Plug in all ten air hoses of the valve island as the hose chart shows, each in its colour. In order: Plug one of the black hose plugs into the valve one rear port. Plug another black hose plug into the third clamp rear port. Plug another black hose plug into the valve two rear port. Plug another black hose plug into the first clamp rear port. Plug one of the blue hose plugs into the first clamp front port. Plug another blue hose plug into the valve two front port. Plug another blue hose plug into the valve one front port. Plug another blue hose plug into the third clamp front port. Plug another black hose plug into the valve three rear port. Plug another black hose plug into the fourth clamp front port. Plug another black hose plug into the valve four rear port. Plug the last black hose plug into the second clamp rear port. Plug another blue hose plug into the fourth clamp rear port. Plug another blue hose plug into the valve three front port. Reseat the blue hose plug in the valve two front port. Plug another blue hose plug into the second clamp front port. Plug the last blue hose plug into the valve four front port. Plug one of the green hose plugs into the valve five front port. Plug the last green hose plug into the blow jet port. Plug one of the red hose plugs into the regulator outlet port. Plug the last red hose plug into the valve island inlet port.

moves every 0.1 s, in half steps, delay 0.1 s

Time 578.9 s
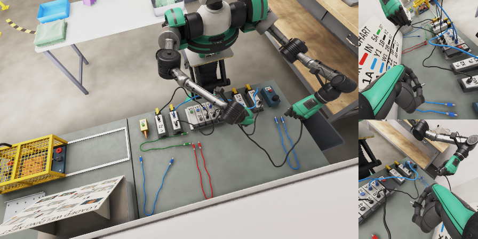C562 R541669339482598500590516541002t518534606i518558608m507545563r490543556l478541551e470623385 L612685355508599514585486550003t518467607i518443608m506455563r490457556l478458551e628666434

R501454502468506493500e451462517 L501474504480484475500
R499456503467504491500 L498472504478486476500
R498460504469502490500 L496474505477490474500
R501460504468502488500 L498472504475492474500
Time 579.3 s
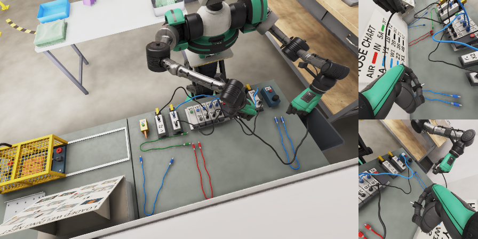C562 R541660339486597479592520534002t518534606i518558608m507545563r490543556l478541551e460616388 L613680355524597501576480561003t518467607i518443608m506455563r490457556l478458551e632668439

R501466504468500488500 L496476505474494477500
R501470504469500490500 L497476507472496478500
R501472504469502490500e460480520 L497478507472498478500
R502474506469502490500 L496478505471500476500
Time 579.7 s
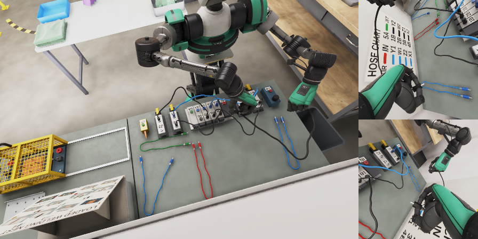C562 R542653339493591458594520529002t518534606i518558608m507545563r490543556l478541551e452613392 L613675355541590485571480568003t518466607i518443608m506455563r490457556l478458551e636669444

R501476504469500487500 L496478505471500476500
R499482506471498486500 L495482506471500476500
R496482505471494483500 L496480505471498479500
R498482504473490482500t500512495i503486490 L496480505471500479500
